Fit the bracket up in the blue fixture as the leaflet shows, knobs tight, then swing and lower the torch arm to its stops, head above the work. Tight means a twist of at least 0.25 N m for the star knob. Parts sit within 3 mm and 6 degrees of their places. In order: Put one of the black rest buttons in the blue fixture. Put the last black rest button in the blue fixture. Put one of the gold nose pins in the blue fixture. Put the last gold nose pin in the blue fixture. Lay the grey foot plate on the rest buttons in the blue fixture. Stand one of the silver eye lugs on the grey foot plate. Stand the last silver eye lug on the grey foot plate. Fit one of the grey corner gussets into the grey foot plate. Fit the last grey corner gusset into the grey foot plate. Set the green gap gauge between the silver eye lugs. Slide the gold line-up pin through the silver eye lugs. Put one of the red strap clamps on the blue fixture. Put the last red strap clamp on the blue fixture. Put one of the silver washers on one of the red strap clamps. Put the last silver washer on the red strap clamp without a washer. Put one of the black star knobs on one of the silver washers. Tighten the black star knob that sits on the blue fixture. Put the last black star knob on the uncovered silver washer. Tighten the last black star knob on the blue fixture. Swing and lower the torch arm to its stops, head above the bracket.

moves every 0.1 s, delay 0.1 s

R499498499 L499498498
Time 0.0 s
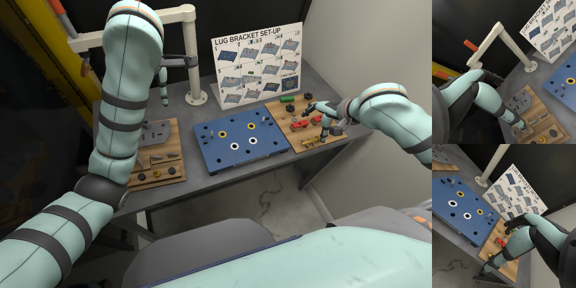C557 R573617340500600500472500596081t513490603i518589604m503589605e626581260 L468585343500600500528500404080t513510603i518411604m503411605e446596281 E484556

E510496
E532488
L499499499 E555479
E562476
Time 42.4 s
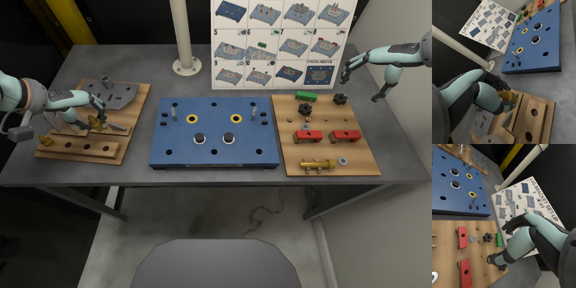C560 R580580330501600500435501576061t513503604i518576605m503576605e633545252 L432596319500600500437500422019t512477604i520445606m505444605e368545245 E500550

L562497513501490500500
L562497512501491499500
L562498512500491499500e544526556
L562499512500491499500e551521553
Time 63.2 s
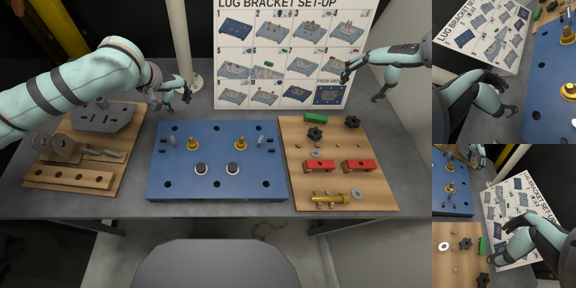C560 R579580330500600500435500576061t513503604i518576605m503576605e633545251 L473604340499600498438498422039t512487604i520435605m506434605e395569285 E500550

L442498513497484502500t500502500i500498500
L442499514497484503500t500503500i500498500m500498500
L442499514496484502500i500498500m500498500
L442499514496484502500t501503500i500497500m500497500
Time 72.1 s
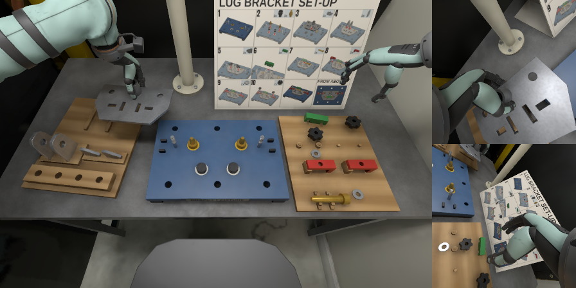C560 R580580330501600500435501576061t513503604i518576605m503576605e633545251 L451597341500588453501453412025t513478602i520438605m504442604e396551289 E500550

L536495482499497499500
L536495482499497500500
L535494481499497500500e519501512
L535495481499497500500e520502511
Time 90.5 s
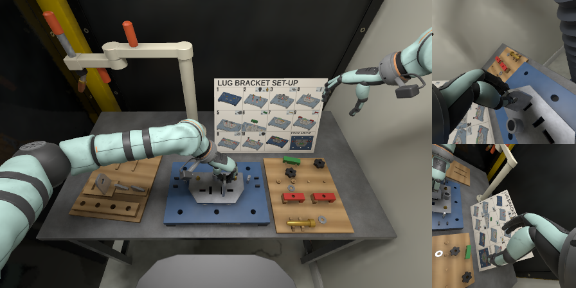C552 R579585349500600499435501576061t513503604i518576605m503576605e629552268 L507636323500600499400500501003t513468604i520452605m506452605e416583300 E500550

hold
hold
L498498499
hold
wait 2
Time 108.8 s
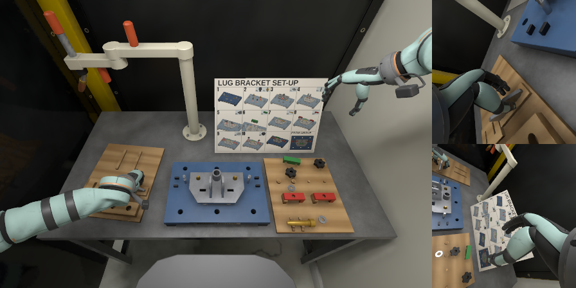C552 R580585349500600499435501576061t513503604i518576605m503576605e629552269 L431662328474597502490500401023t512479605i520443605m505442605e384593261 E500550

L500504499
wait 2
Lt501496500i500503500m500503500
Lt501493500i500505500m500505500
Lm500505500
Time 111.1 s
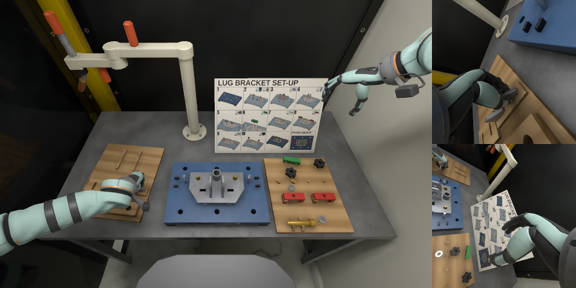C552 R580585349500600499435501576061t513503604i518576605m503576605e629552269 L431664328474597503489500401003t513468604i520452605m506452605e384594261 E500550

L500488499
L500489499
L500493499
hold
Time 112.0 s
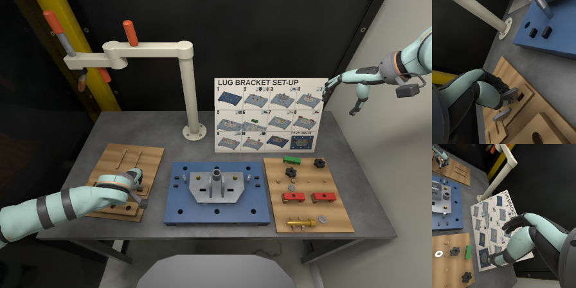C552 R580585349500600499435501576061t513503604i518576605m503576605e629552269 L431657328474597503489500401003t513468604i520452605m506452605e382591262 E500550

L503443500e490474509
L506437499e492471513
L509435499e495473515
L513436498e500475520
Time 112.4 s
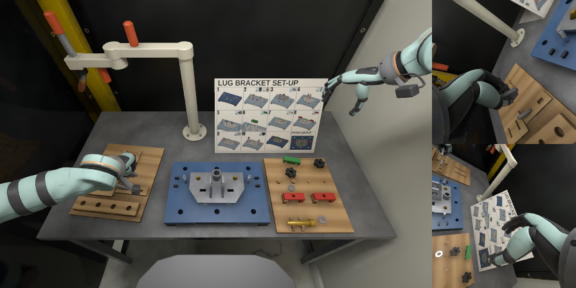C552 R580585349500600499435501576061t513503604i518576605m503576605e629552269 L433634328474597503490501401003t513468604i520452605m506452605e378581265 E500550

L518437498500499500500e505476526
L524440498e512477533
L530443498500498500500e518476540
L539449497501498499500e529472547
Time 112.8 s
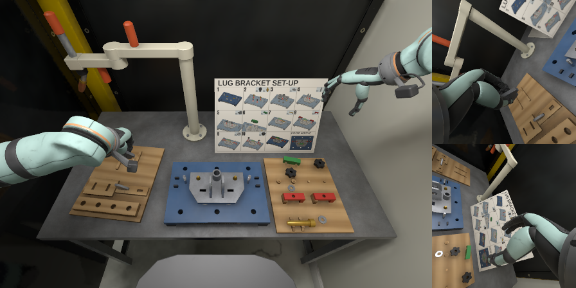C552 R580585349500600499435501576061t513503604i518576605m503576605e629552269 L441607328475597504490501400003t513468604i520452605m506452605e380570276 E500550

L548456497501498499500
L556467496501498500500
L561478495501497500500
L563490494501497499500
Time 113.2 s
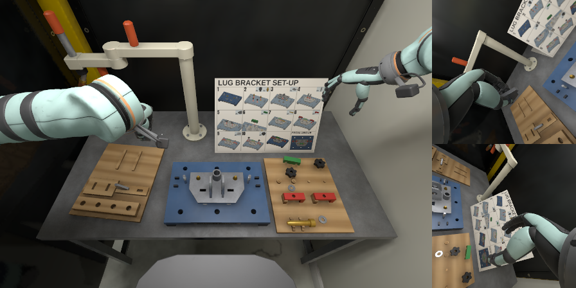C552 R580585349500600499435501576061t513503604i518576605m503576605e629552269 L461589327475597505494503400003t513468604i520452605m506452605e396555297 E500550

L562501494501498499500
L559513494501498499500e564482521
L555525495501498498500e564495513
L548536495502498498500e555518508
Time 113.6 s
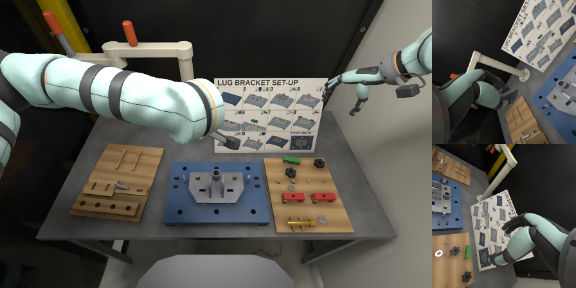C552 R579585349500600499435501576061t513503604i518576605m503576605e629552268 L488590325474597505498505400003t513468604i520452605m506452605e425541311 E500550

L541544495e545536503
L532554496500499498500e533547499
L524558497e525552494
L517561497501500498500e518556489
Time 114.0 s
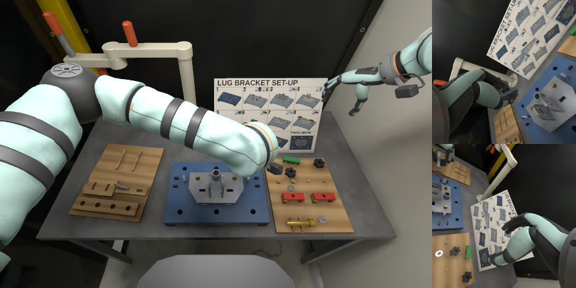C552 R579585349500600499435501576061t513503604i518576605m503576605e628552269 L507609324475597506501506400003t513468604i520452605m506452605e446553313 E500550

L512561497e510557485
L507559497e507550483
L503555497
L501540498
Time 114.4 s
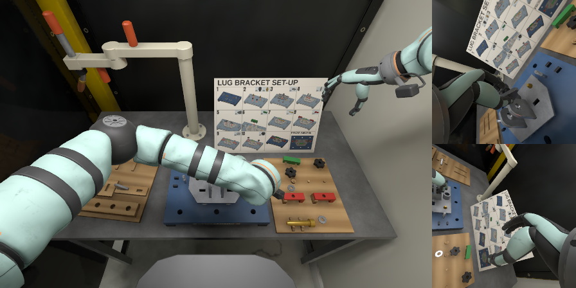C552 R579585349500600499435501576061t513503604i518576605m503576605e629552268 L513636323475597506502507400003t513468604i520452605m506452605e453576307 E500550

L500526498
L499515498500500499500
L499507498
hold
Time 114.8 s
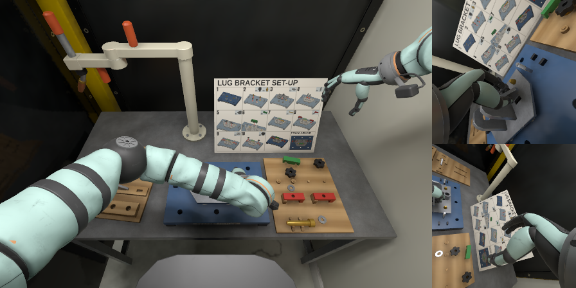C552 R579585349500600499435501576061t513503604i518576605m503576605e629552269 L514650323476597506502507400003t513468604i520452605m506452605e454583303 E500550

hold
hold
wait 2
L498498500
hold
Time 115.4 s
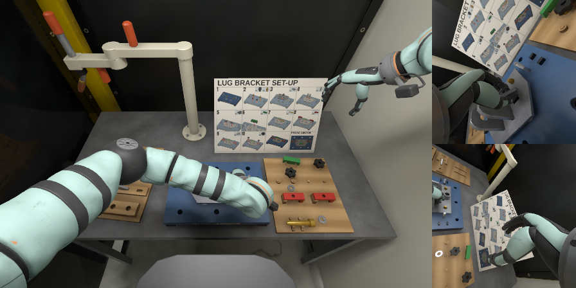C552 R579585349500600499435501576061t513503604i518576605m503576605e629552269 L514651323476597506502507400003t513468604i520452605m506452605e454584303 E500550

hold
hold
L494500499
L490501499500501500500
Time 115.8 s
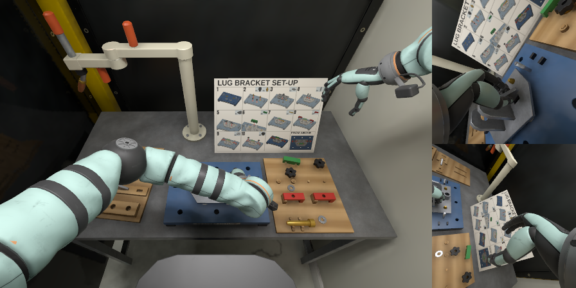C552 R579585349500600499435501576061t513503604i518576605m503576605e629552269 L514651323476597506502507400003t513468604i520452605m506452605e454584303 E500550

L492502499
L497503499
L499505499
L499506499
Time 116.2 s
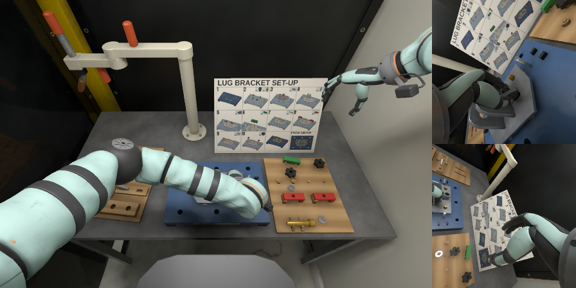C552 R579585349500600499435501576061t513503604i518576605m503576605e629552269 L511652323476597506501507400003t513468604i520452605m506452605e452584303 E500550

L499504499
L499502499
hold
L498499499
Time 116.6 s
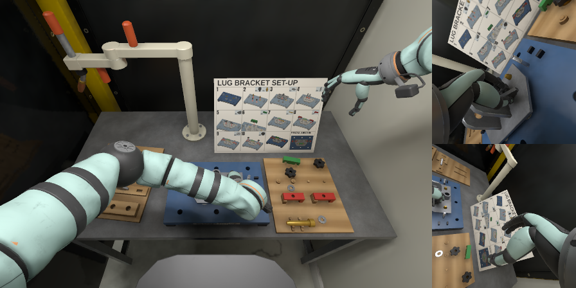C552 R579585349500600499435501576061t513503604i518576605m503576605e629552269 L511655323476597506501507400003t513468604i520452605m506452605e452586303 E500550

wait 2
Lt501492497i500504498m499504498
Lt501500500i500501500m500501500
Lt500501500i500499500m500499500
Lt500501500i499498500m500498500
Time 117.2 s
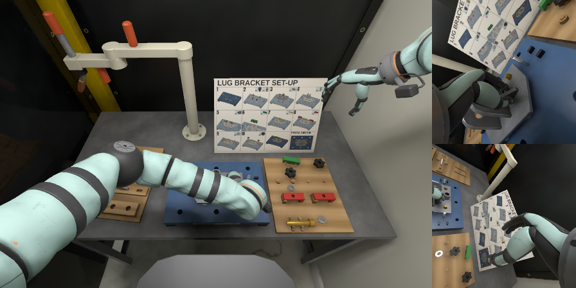C552 R579585349500600499435501576061t513503604i518576605m503576605e628552269 L511655323476597506501507400005t513469605i520451606m506452605e452586303 E500550

Lt500502500i499498500m500498500
Lt500502500i500497500m500497500
Lt500509500i500492500m500492500
Lt499511500i500494500m500494500
Lt499511499i500496500
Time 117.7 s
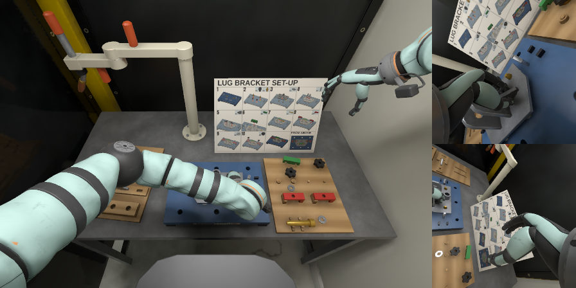C552 R579585349500600499435501576061t513503604i518576605m503576605e629552269 L511655323476597506501507400011t513471605i520448606m506448605e452586303 E500550

Lt500508499
Lt500505499m499500500
Lt500499500
L499497499t500496501
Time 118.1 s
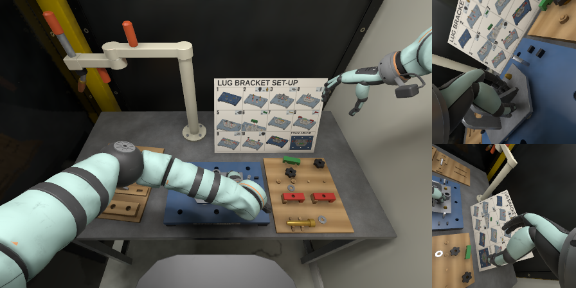C552 R579585349500600499435501576061t513503604i518576605m503576605e629552269 L511655323476597506501507400026t512482604i520444606m506443605e452586303 E500550

L499494499
L499489499
L499485499e500491505
L499475499
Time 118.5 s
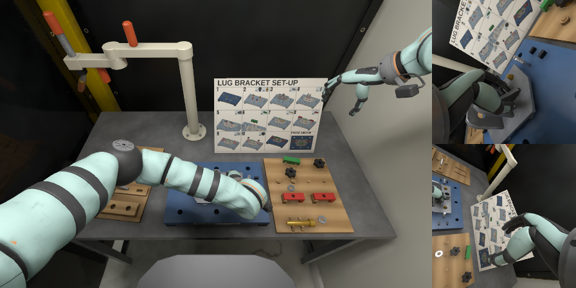C552 R579585349500600499435501576061t513503604i518576605m503576605e629552269 L511652323476597506501507400022t513479605i520444606m505443605e452585303 E500550

L498462499
L495450499
L493442500e491466514
L488438500
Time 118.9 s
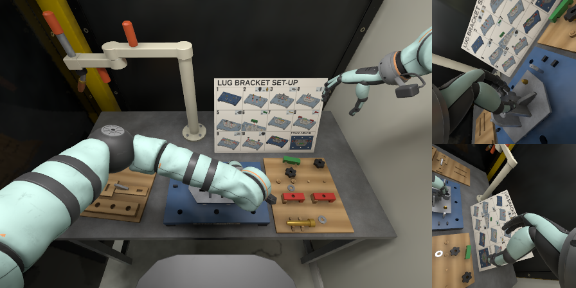C552 R579585349500600499435501576061t513503604i518576605m503576605e629552269 L510637323476597507501507400022t513478605i520444606m505443605e449577307 E500550

L483438500
L477440501499501501500
L470443502
L461449502499501501500i500499500e461463499
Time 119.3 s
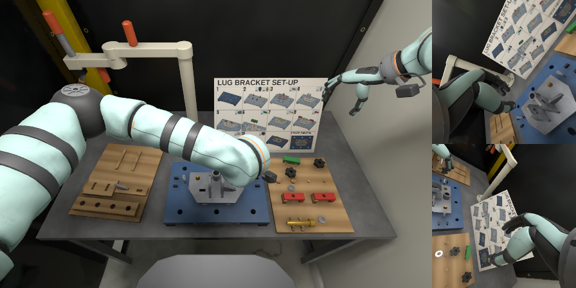C552 R579585349500600499435501576061t513503604i518576605m503576605e629552269 L503610324477597507499507400022t513478605i520444606m505443605e441557313 E500550

L453456502499501501500e452473493
L446465503498501501500e444483487
L441475503498501501500e439495480
L438485504499502502500m500499500e438506473
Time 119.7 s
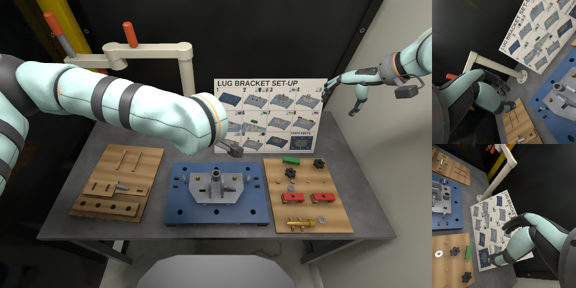C552 R579585349500600499435501576061t513503604i518576605m503576605e629552269 L484592325477597506497505400022t513478605i520443606m505443605e419545310 E500550

L437492504499502502500e438512465
L436501503498501501500e439518456
L436507503498501501500
L439517503499502501500t500501500
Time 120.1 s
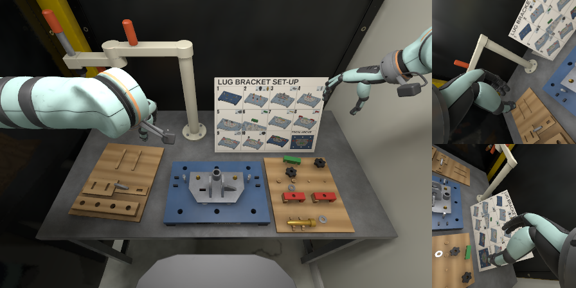C552 R580585349500600499435501576061t513503604i518576605m503576605e629552268 L457588327476597505494503400023t513478605i520443606m505443605e392549294 E500550

L444527503499502501500
L450535503
L457543502500501501500
L465549501500501501500
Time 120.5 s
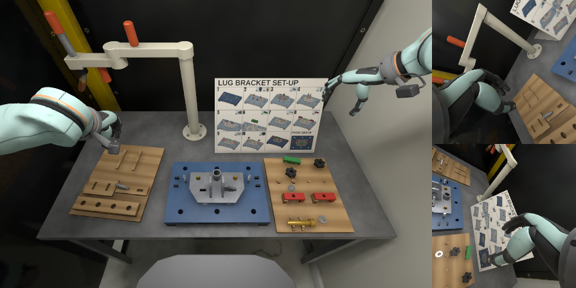C552 R580585349500600499435501576061t513503604i518576605m503576605e629552269 L433600329475597503491501400024t512479605i520443606m505443605e374555271 E500550

L472554501500501501500
L479558501
L485561500500501500500
L491560499
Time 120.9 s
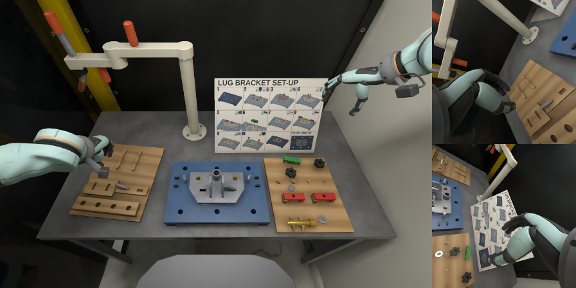C552 R580585349500600499435501576061t513503604i518576605m503576605e629552269 L419624330474597503490500401024t512479605i520443606m505442605e371563260 E500550

L495556499
L498546499
L501531498e507519501
L502518499e505510502
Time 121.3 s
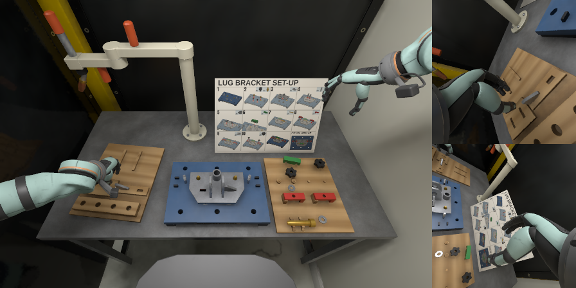C552 R580585349500600499435501576061t513503604i518576605m503576605e629552269 L416648330474597503489500401024t512479605i520443606m505442605e374577258 E500550

L501509499
L501503499
hold
hold
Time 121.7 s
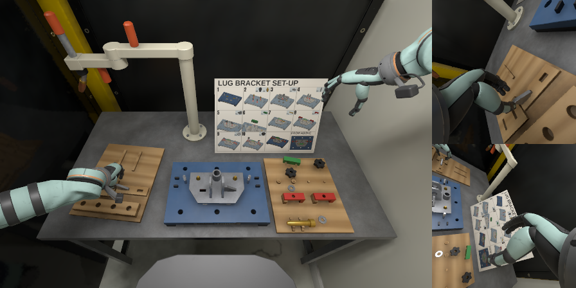C552 R580585349500600499435501576061t513503604i518576605m503576605e629552269 L416654330474597503489500401024t512479605i520443606m505442605e375580258 E500550

hold
hold
hold
L501499499
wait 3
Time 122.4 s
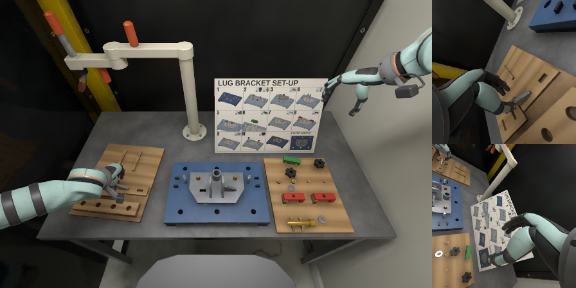C552 R580585349500600499435501576061t513503604i518576605m503576605e629552269 L416654330474597503489500401024t512479605i520443606m505442605e375581258 E500550

L500506499500499500500
L500513499500498500500
L500516499
L500517499
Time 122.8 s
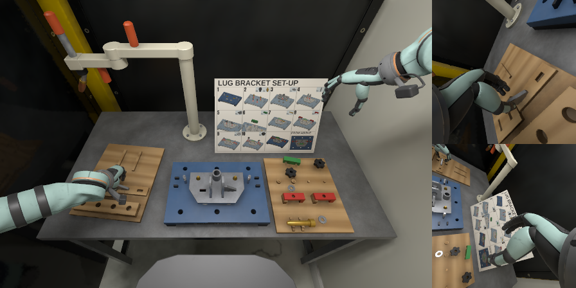C552 R580585349500600499435501576061t513503604i518576605m503576605e629552269 L416658330474597503491500400024t512479605i520443606m505442605e376583258 E500550

L500514499
L500510499
L500505499
hold
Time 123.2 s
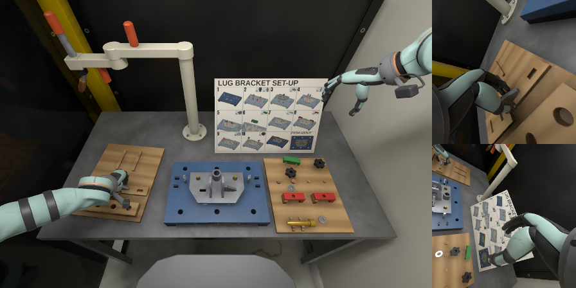C552 R580585349500600499435501576061t513503604i518576605m503576605e629552269 L416664330474597503491500400024t512479605i520443606m505442605e379587258 E500550

hold
Lt500496500i500503500m500503500
Lt500494500i500506500m500505500
Lt500494500
Lt500494500i500506500m500505500
Lt500494500i500506500m500505500
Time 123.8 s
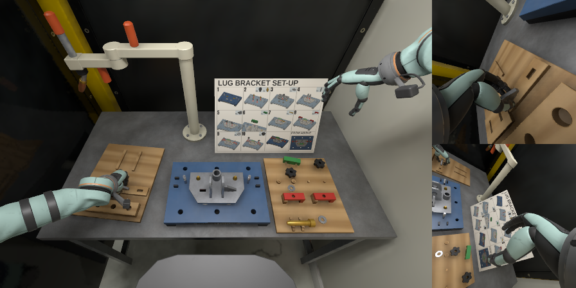C552 R580585349500600499435501576061t513503604i518576605m503576605e629552269 L416665330474597503491500400015t513475605i520447606m505446605e379588258 E500550

Lt500495500i500506500m500505500
Lt500494500i500506500m500505500
Lt500499500i500502500m500505500
Lt500497499i500503499m500501499
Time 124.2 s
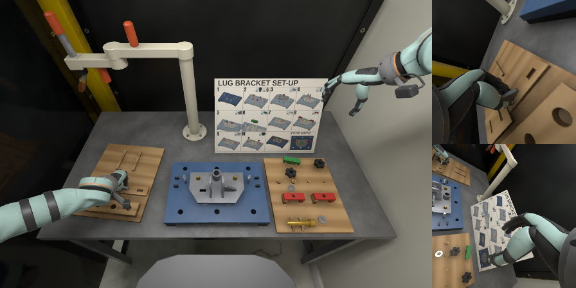C552 R580585349500600499435501576061t513503604i518576605m503576605e629552269 L416664330474597503491500400005t513470605i520452606m505451606e379587258 E500550

Lt501491497i499506498m500503498
Lt502484494i498508497m500505497
Lt502481492i498509496m500507496
L500498499i498509496
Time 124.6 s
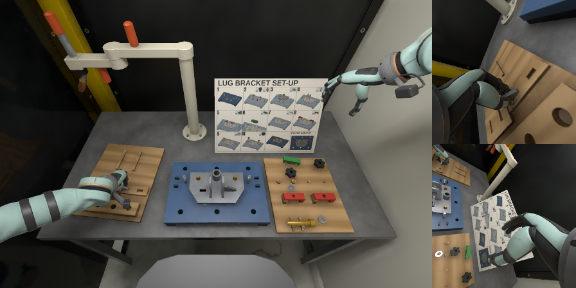C552 R580585349500600499435501576061t513503604i518576605m503576605e629552269 L416665330474597503491500400004t513469605i520454606m505452605e379587258 E500550

L500496499t502482493i498510496m499508496
L500493499
L500489499
L500487499
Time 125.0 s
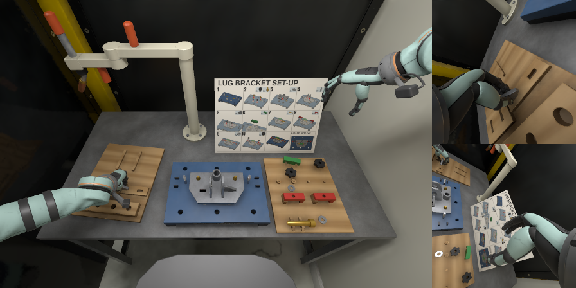C552 R580585349500600499435501576061t513503604i518576605m503576605e629552269 L416663330474597503491500400003t513468604i520453606m505452605e378587258 E500550

L500490499
L500494499
L499496500
hold
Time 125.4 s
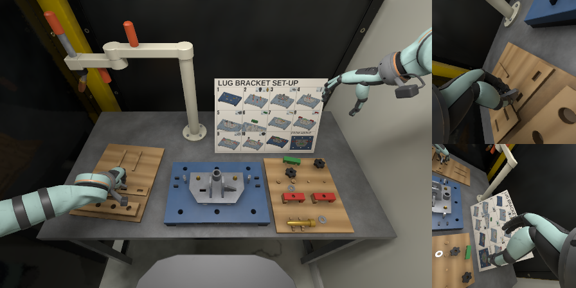C552 R580585349500600499435501576061t513503604i518576605m503576605e629552269 L417660330474597503491500400003t512468604i520454606m505452605e377585258 E500550

hold
hold
L502485498500501500500
L505471498500505500500
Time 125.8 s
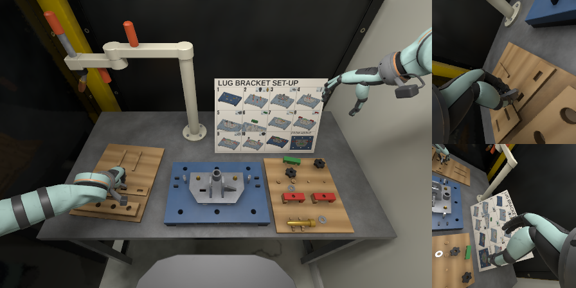C552 R580585349500600499435501576061t513503604i518576605m503576605e629552269 L416659330474597503491500400003t512468604i520454606m505452605e377585258 E500550

L512463498500515500500e489471505
L521462497500525500500
L526472496500532500500
L528484496500535499500
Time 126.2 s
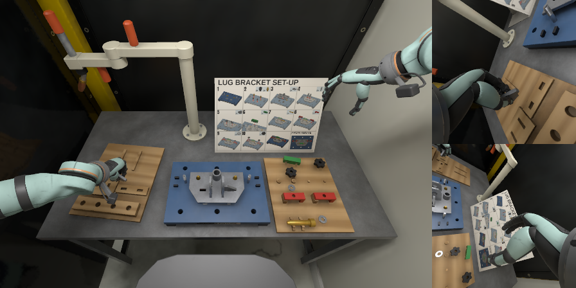C552 R580585349500600499435501576061t513503604i518576605m503576605e629552269 L423643329476596510463500407003t512468604i520454606m505452605e373573259 E500550

L529493496499535499500
L529497496499535499500
L529498496499536498500t503483494
L528498496500536498500
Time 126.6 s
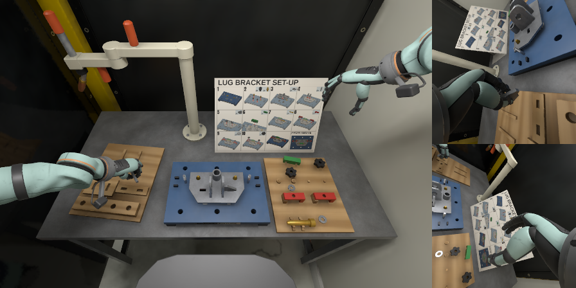C552 R580585349500600499435501576061t513503604i518576605m503576605e629552269 L437641328484597520421500439003t512468604i520454606m505452605e373566264 E500550

L527498496500533499500e515472536
L525498496499531499500e521468541
L523498498499530500500e520481533
L523498499500529500500e514507518
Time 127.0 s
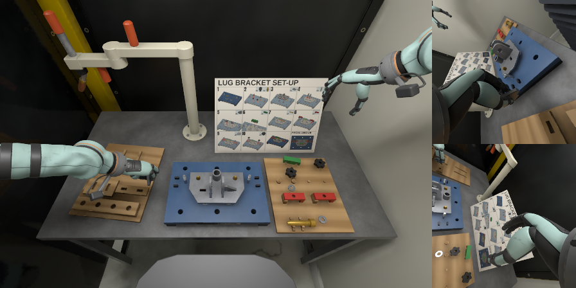C552 R580585349500600499435501576061t513503604i518576605m503576605e629552269 L448641327497597524401501484003t512469605i520454606m505452605e379555278 E500550

L526498497500531499500e512522512
L527498496500534499500
L528498496499535499500
L529498497499535499500
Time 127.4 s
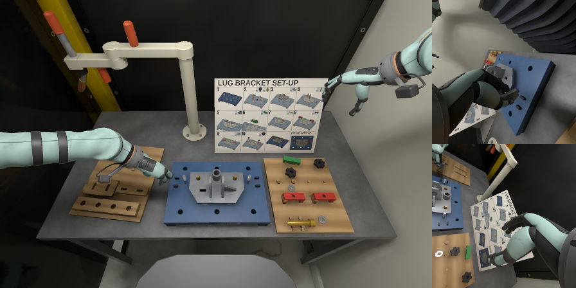C552 R580585349500600499435501576061t513503604i518576605m503576605e629552269 L460641326509597523406501533003t512469605i520454606m505452605e385561286 E500550

L530498498500535500500
L529498498500534500500e537509528
L528498497500534501500e542506528
L528499497500535501500e546506525
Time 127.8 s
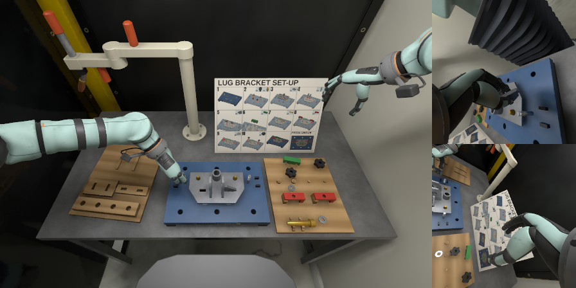C552 R579585349500600499435501576061t513503604i518576605m503576605e629552268 L473641325520597513436503577003t512469605i520454606m505452605e398567296 E500550

L528501497500535500500e549507522
L528508497500534501500e554510518
L524514498501528501500e550512512
L514517498501517501500e534512504
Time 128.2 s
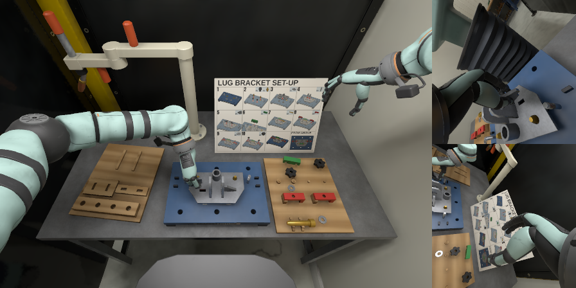C552 R579585349500600499435501576061t513503604i518576605m503576605e629552268 L486644324524597501483503599003t512469605i520454606m505452605e420571306 E500550

L505516498501507500500e519511501
L500510499501502500500e509507499
L498504499
L498501499
